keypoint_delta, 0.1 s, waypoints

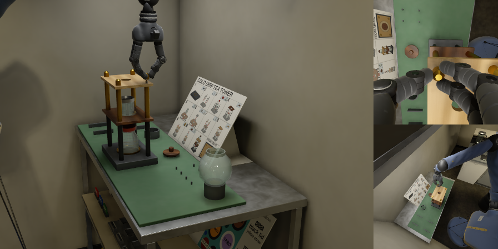R -138 287 1491, -3 100 -1, -92 -3 -39, 6, tips 0 -15 176, 15 15 178, -15 12 178. Base. Camera 643, 0 31 95, 100 -1 0

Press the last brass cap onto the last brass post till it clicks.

R500504500494500497505501502t500507497i500494498m500496498 B500500499
